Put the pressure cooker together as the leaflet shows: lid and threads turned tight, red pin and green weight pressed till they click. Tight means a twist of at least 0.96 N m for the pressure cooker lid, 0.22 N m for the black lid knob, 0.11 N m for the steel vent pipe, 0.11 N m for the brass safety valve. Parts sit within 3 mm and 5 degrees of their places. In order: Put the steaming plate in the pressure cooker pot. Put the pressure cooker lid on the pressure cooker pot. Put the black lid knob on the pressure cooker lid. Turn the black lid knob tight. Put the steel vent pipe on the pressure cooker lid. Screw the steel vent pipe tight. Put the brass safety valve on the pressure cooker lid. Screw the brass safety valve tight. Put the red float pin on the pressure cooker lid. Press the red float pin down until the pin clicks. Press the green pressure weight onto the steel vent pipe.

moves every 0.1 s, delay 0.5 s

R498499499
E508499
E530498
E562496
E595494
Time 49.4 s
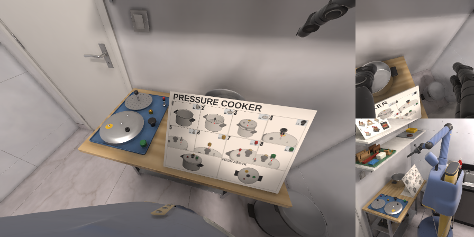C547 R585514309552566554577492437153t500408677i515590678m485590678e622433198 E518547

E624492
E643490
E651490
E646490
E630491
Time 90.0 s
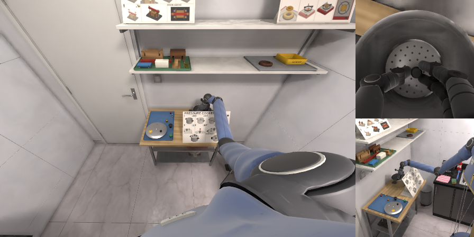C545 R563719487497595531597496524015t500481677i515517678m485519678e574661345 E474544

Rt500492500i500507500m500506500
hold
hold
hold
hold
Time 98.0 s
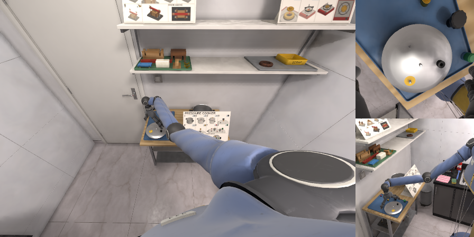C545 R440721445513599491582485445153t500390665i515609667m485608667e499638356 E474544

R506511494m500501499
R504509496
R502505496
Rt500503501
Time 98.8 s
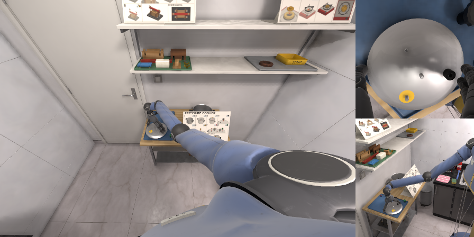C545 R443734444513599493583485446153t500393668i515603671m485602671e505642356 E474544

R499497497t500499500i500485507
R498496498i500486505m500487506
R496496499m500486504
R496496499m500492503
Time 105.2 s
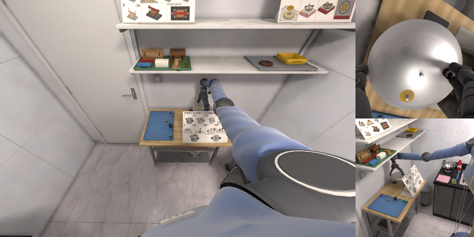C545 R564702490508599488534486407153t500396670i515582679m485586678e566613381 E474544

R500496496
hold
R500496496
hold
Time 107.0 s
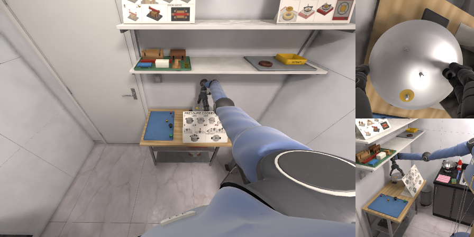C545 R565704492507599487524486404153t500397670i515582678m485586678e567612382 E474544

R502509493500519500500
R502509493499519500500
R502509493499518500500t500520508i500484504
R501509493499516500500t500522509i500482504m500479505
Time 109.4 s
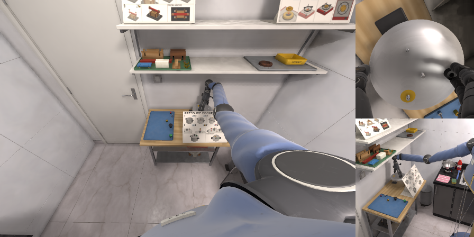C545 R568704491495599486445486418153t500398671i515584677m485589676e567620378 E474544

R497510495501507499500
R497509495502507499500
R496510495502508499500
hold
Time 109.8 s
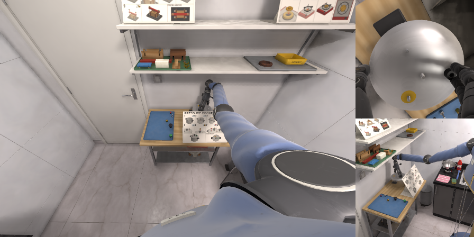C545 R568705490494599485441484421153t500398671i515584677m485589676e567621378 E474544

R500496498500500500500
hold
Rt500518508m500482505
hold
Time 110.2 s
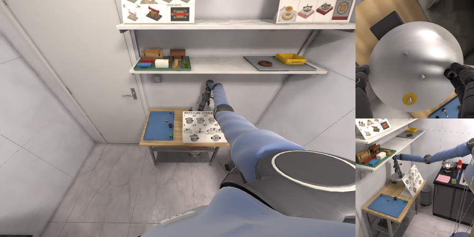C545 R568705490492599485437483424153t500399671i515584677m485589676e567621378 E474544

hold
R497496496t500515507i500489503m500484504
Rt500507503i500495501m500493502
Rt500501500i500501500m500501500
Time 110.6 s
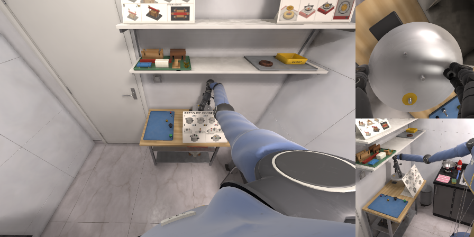C545 R569705489492598484438483423153t500398671i515583678m485589677e567621377 E474544

Rt500499500i500503500m500503500
Rt500498499i500504500m500504500
Rt500497498i500505500m500504500
Rt500495496i500514495m500508496
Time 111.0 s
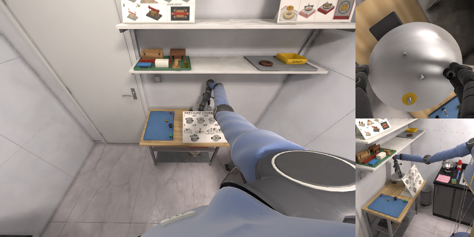C545 R568704489492598484438483423153t500397671i515582678m485588677e567621377 E474544

Rt500495496i500520491m500510494
Rt500500499i500515492
Rt500503502i500506496
R499497496t500504503
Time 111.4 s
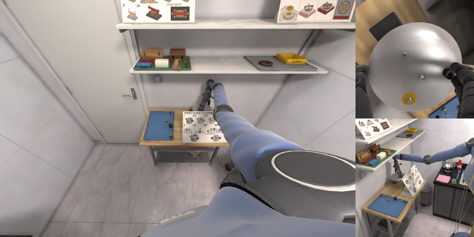C545 R568704489492599485438483424153t500395669i515587678m485593676e566622377 E474544

R499495496
R499488496t500502501
R498478497
R497469497
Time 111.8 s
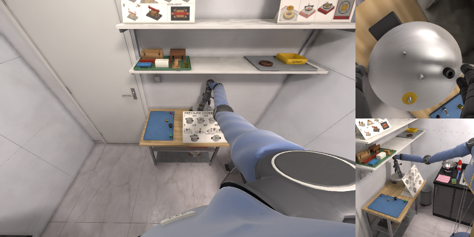C545 R568704489492598485437483424153t500393667i515604670m485602671e567622377 E474544

R497465496
R497468496m500499500
R497475497
R498484497
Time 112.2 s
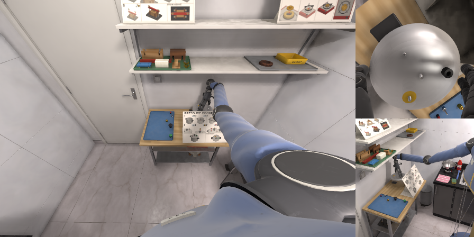C545 R569701489492599485437483424153t500396669i515603671m485603670e565622376 E474544

hold
hold
R498497497
hold
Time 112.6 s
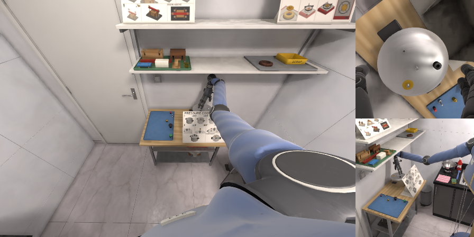C545 R569689489492599485437484424153t500396669i515603671m485602671e561621378 E474544

hold
R497496496
hold
hold
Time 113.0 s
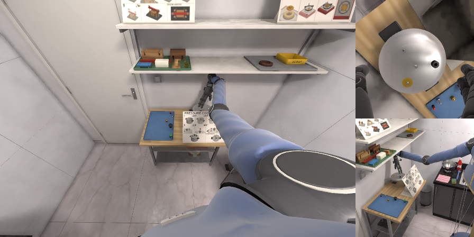C545 R569688489492598485437483424153t500396669i515603671m485602671e560620378 E474544

R499496497
hold
hold
R498497497e505500500
Re502505497
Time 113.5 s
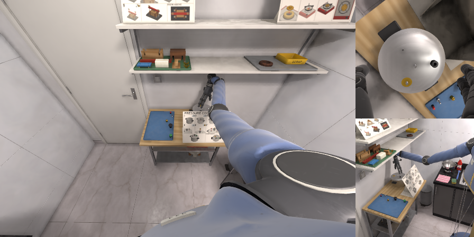C545 R568687489492598485437483424153t500396669i515603671m485602671e560621378 E474544

Re501509495
Re502509495
Re502508495
Re503506496
Re504505496
Re504504497
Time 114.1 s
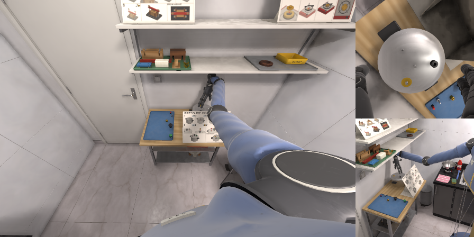C545 R568687488492598484437483424153t500396669i515603671m485602671e557625376 E474544

hold
Re505502499
hold
hold
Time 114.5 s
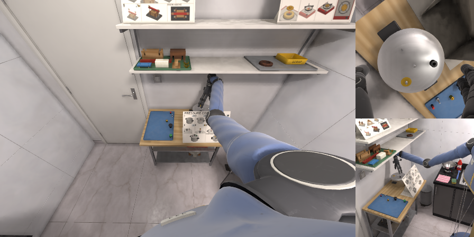C545 R568687488492598484437483424153t500396669i515603671m485602671e556630373 E474544

hold
hold
hold
R500497498 B500501500
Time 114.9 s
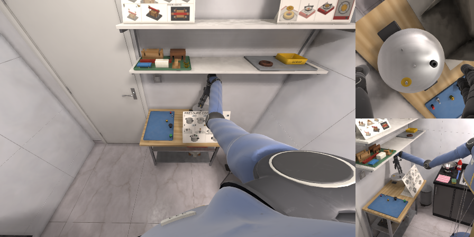C545 R568687488492598484437483424153t500396669i515603671m485602671e556633371 E474544

R501497498 B501502500
R503497498 B502503500
R504498498 B503504500
R505498497 B503505500
R506498497 B504506500
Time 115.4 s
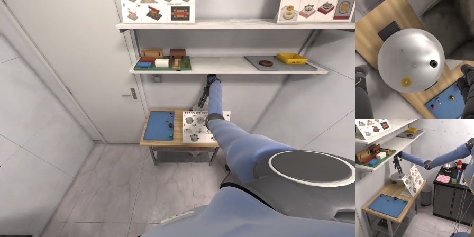C545 R568687488492598485437483424153t500396669i515603671m485602671e556633371 E474544

R508497497 B505507500
R509497497 B506507500
R509498496 B506508500
R510499496 B506510500
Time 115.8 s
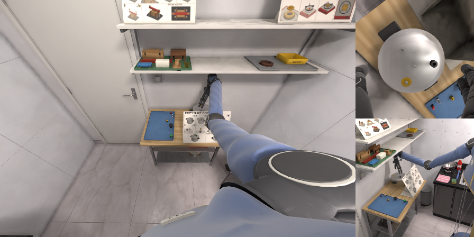C545 R570687488492598485437483424153t500396669i515603671m485602671e556633371 E474544

R511498496 B506510500
R511497496 B507511500
R513497496 B508512500
R514498496 B509512500
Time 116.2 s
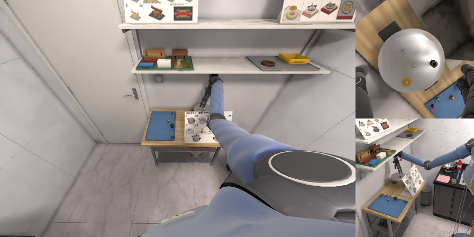C545 R574687488492598485437483424153t500396669i515603671m485602671e558633371 E474544

R514498497 B509512500
R515498497 B509513500
R515497496 B509514500
R516497495 B509514500
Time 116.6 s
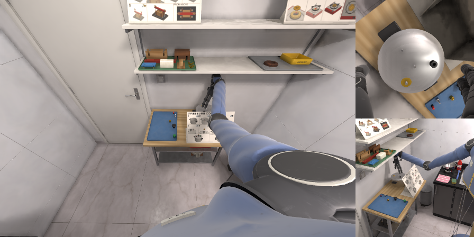C545 R578687487492598485437483424153t500396669i515603671m485602671e560634371 E474544

R515497495 B509514500
R516498496 B510515501
R516498496 B510515500
R516498496 B510515500
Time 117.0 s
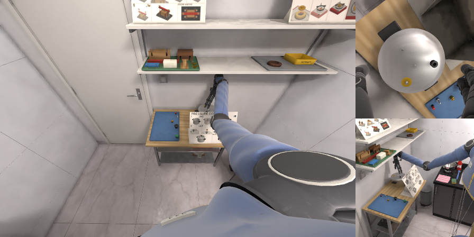C545 R585687486492598485437483424153t500396669i515603671m485602671e563633370 E474544

R517497495 B510515500
R516497496 B510514500
R516497496 B510514500
R516498496 B509514500
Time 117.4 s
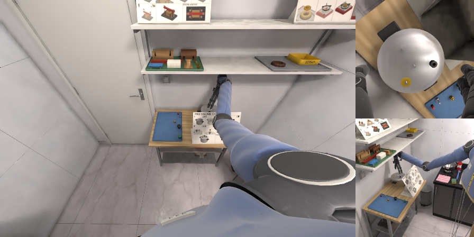C545 R592687485492598485437483424153t500396669i515603671m485602671e567633370 E474544

R514498496 B509514500
R515497495 B509513501
R514497496 B509513500
R514498496 B508512500
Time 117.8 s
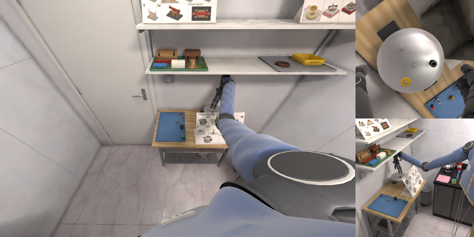C545 R600687484492598485437483424153t500396669i515603671m485602671e571632370 E474544

R513498496 B508512500
R511498496e512494501 B507511500
R511497496 B507510500
R511497496 B507510500
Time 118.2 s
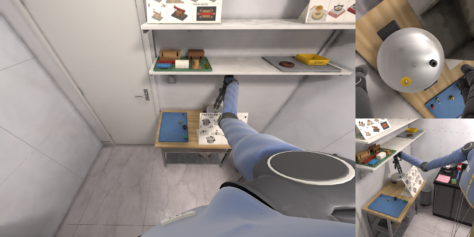C545 R606687483492598485437483424153t500396669i515603671m485602671e575631370 E474544

R510497497 B506509500
R508498497 B505508500
R507497497 B505507500
R506498497 B504506500
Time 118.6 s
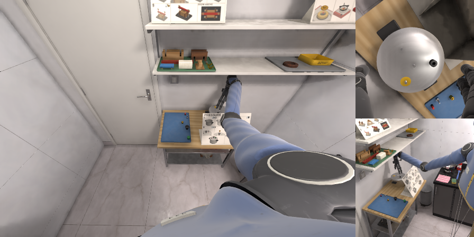C545 R612687482492598484437483424153t500396669i515603671m485602671e578631369 E474544

R504498498 B503505500
R503498497 B503504500
R502497497 B502503500
R501497498 B501502500
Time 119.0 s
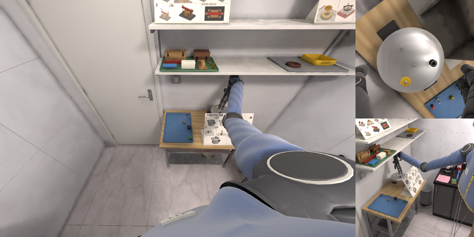C545 R616687481492598485437483424153t500396669i515603671m485602671e581630369 E474544

R500497498
hold
hold
hold
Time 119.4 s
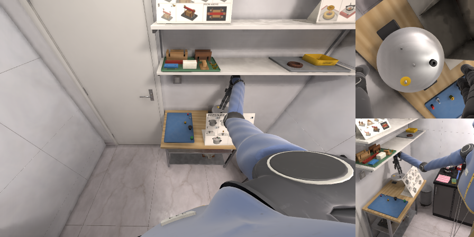C545 R618687481492598485437483424153t500396669i515603671m485602671e582629369 E474544

R485501495504500500500t500505504i500494504m500496503
R469504492508499499500t500511507i500488507m500490506
R453508489511499498500t500512507i500488507m500490507
R448508489512499498500t500513504i500489504m500490505
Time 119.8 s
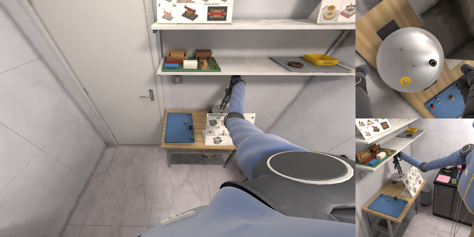C545 R619687481492598485437483424153t500396669i515603671m485602671e582629369 E474544

R445511488512498499500t500509502i500490502m500490503
R444511488511498499500i500487501m500489501
R443512488509499499500t500501500i500487500m500487500
R444512489508499499500t500502500i500488500m500489500
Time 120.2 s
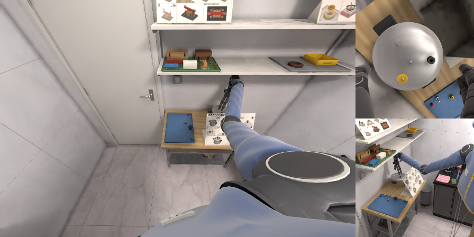C545 R610689479493599492437489423153t500403674i515596675m485597674e571643362 E474544

R445512488506498499500t500510500i500489500m500489500
R445512488504498499500i500488500m500488500
R446512486501499499500t500510500i500488500m500488500
R447514483498499499500t500508499i500489500m500488500
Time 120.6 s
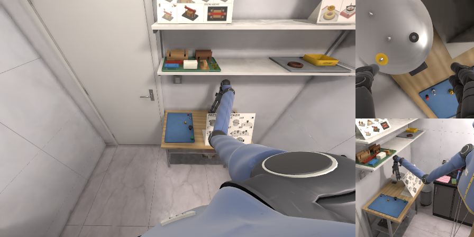C545 R589693475495599509439504421146t500414677i515581678m485583678e556660349 E474544

R449516479497499499500t500508499i500488500m500488500
R454518475496499499500t500509500i500488500m500488500
R460520470495499500500t500510500i500488500m500488500e488512481
R466521467494499500500t500510500i500488500m500488500
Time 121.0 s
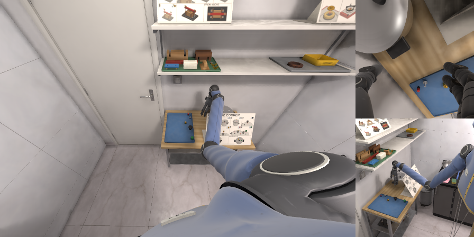C545 R566699471497599517440512421122t500423677i515566678m485569678e546669338 E474544

R472520468494499500500t500510500i500488500m500488500
R478517472494499500500t500510500i500495500m500488500
R482513477494499500500t500510500i500495500m500495500
R486510482495499499500t500510500i500496500m500495500
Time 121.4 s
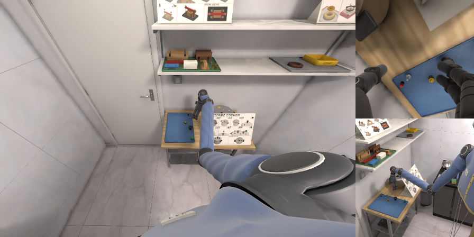C545 R546707462500599512441509419098t500433677i515552678m485554678e540674330 E474544

R492505490t500512500
R498500496499500500500t500507500i500499500m500499500
Rt500507499i500493499m500493499
Rt500503500i500499500m500499500
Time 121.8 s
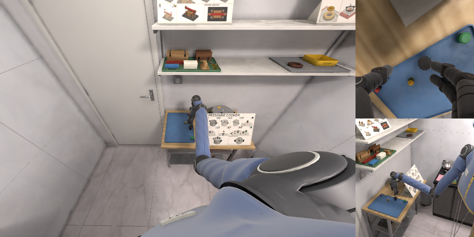C545 R535715450500600504442503418074t500445677i515541678m485541678e536679322 E474544

Rt500506499i500496499m500496499
Rt500502500i500503500m500503500
R500499500m500502500
R500499501
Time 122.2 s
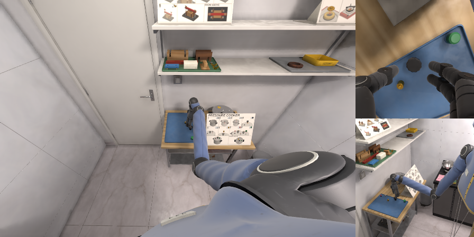C545 R532718446500600500443500418059t500457677i515538678m485538678e535679321 E474544

R500499500
hold
hold
R500498499
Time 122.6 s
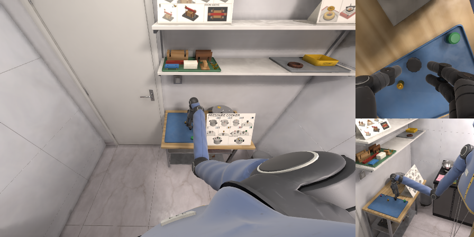C545 R532718446500600500443500418053t500461676i515536678m485536678e535679321 E474544

R500501499
R499511500
R498520500
R498522500
R499519500
R499515499
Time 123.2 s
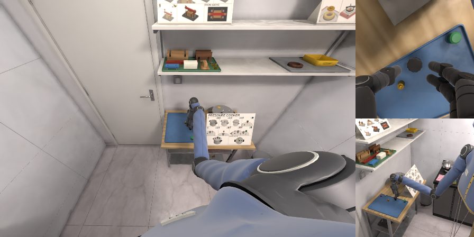C545 R532718447500600500443500418054t500461676i515537678m485537678e535679322 E474544

R500510498
R500505498
hold
hold
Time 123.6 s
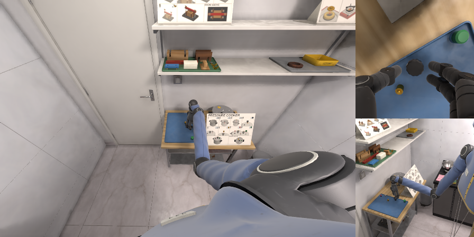C545 R532726447500600500443500418054t500461676i515538678m485537678e538679321 E474544

Rt500501500i500499500m500499500
Rt500509500i500490500m500490500
Rt500511500i500488500m500488500
Rt500507500i500494500m500494500
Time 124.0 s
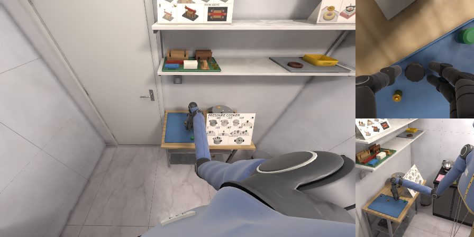C545 R532731447500600500443500418054t500461676i515538678m485537678e539680320 E474544

Ri500498500m500498500
Rt500506498i500497499m500496499
Rt500510497i500493498m500492498
Rt500510497
Rt500511497i500491498m500490497
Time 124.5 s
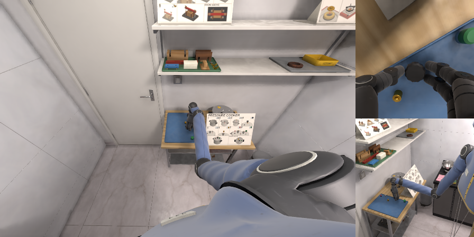C545 R532731447500600500443500418038t500469677i515529678m485529678e539680320 E474544

hold
hold
R500488499i500492498
R500478499
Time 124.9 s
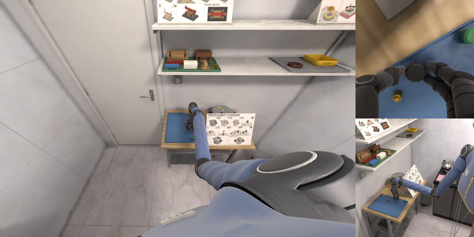C545 R532731447500600500443500418036t500470676i515528678m485529678e539680320 E474544

R500466501t500507499i500495499m500494499
R502459504501500500500
R505452511505498500500t500508498m500493498
R510451516509497500500t500509497i500493498m500492498
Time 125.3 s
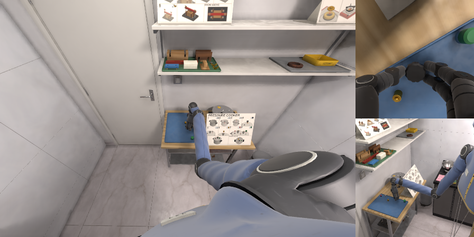C545 R532730447500600500443500418035t500470676i515528678m485528678e538680320 E474544

R519454519510497500500t500510497m500491498
R527459519508498499500
R537468519508498499500t500510497
R544476517508497499500
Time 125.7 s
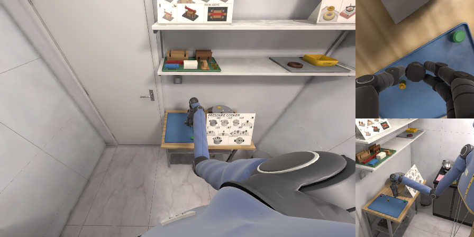C545 R533714450500600504444503417036t500470676i515528678m485528678e535678323 E474544

R549484515507497499500t500511497i500492498
R550488514505497499500
R552491514503497499500
R551492513501497499500
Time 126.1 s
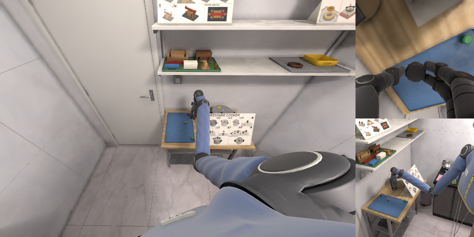C545 R544697459500599516447514416035t500470676i515528678m485528678e538675329 E474544

R551492513498497499500
R552491514496497499500
R551491514495498499500
R551491513494498499500
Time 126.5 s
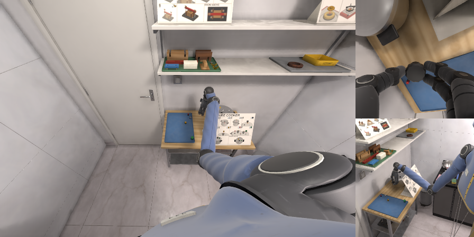C545 R565693466500597523451520415035t500471676i515528678m485528678e544672334 E474544

R550491512492498499500
R548491512492498499500
R542492511493498499500
R536493509494498499500
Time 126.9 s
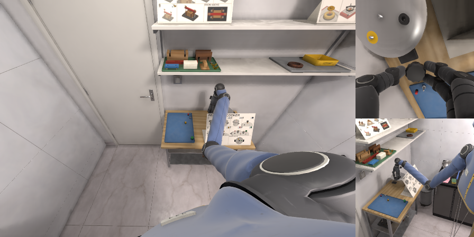C545 R587691472499598518455516412035t500471676i515528678m485528678e554664344 E474544

R527494506495499500500
R519494504496499500500e524479512
R510496501
R504496499
